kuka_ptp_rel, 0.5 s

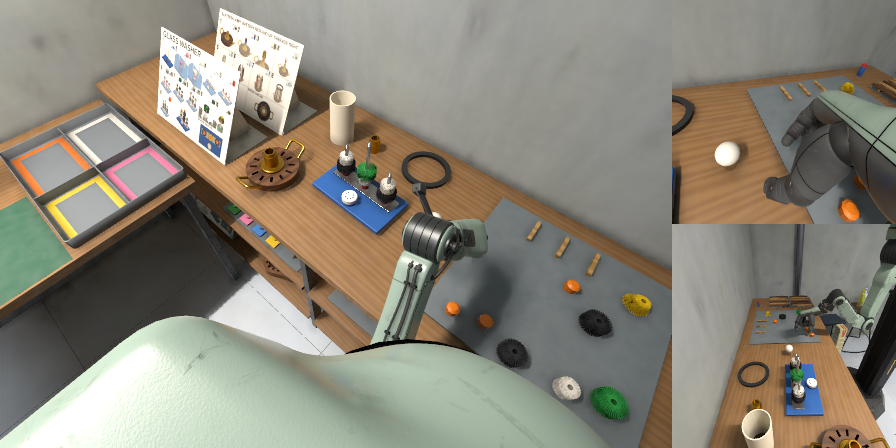R joints -21 4 131 -24 -97 63, 560 117 123, 29 31 -90, 72 -69 -1, 33, tips 19 20 149, 20 92 150, 8 53 89, -13 48 80. Torso joints 658. Base. Camera 83 48 767, 42 38 -82, 67 -74 0

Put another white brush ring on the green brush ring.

PTP_REL {A1 21.38, A2 -8.07, A3 6.14, A4 16.46, A5 6.71, A6 -17.41}
GRIP(34.0)
SET_thumb({thumb_x -0.4, thumb_y -1.6, thumb_z 0.0})
